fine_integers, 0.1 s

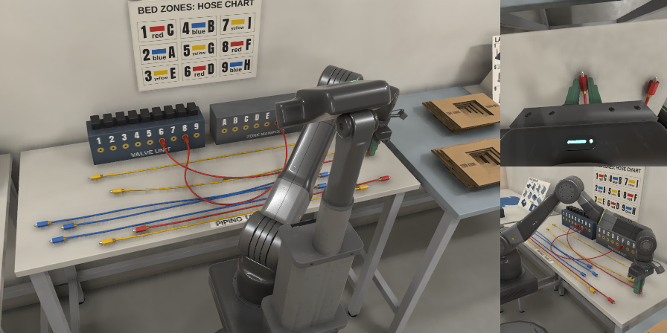R 438 -547 19, 0 0 -100, -100 -1 0, 15. Base. Camera -611 331 1006, 71 -28 -65, -33 -94 6
43840,-54669,1861,-22286,22132,45,1476,0,0,0

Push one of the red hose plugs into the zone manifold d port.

43941,-54175,4656,-22764,21641,67,0,23,0,-2
